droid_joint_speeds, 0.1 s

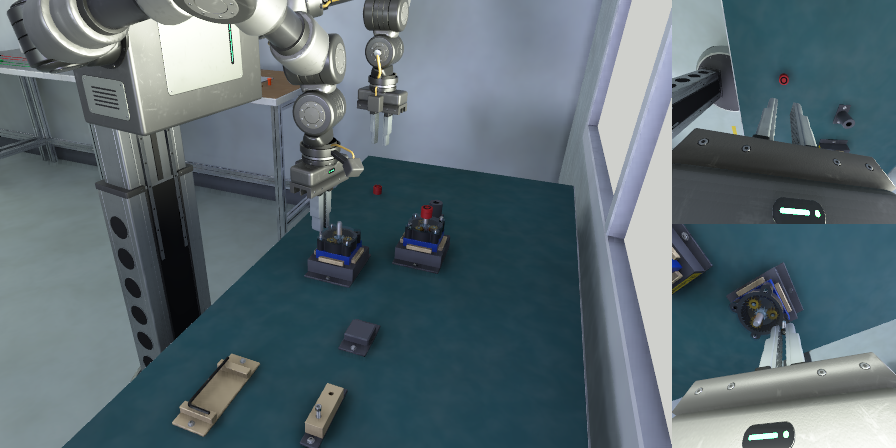R joints 107 6 -123 111 -55 6 -163, 451 -76 105, 0 0 -100, -10 -99 0, 7. L joints 112 47 -119 136 -70 1 -97, 387 304 147, 0 0 -100, 100 -3 0, 20. Torso joints 786. Base. Camera 864 -739 515, -44 77 -47, 86 50 1

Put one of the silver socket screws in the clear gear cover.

[-0.06, -0.01, -0.03, -0.03, 0.01, -0.04, -0.02, 1.00, 0.00, 0.00, 0.00, -0.01, 0.00, 0.00, 0.00, 0.82, 0.000, 0.000, 0.000, 0.00]
